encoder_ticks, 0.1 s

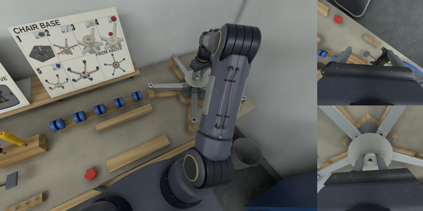R joints 16 36 -23 73 -3 62 -32, 488 -492 921, 0 0 -100, 0 100 0, 38. L joints -21 -26 -36 110 -35 87 16, 228 423 1083, 0 0 -100, -48 88 0, 110. Torso joints 505. Base. Camera 37 -31 1508, 51 -24 -82, -43 -90 0
2227,2463,1783,2877,2010,2748,1681,38,1807,1751,1634,3300,1653,3035,2234,110,505,0,0,2048

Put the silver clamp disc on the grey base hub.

2232,2473,1785,2880,2013,2735,1680,28,1807,1751,1634,3300,1653,3035,2235,110,505,0,0,2048
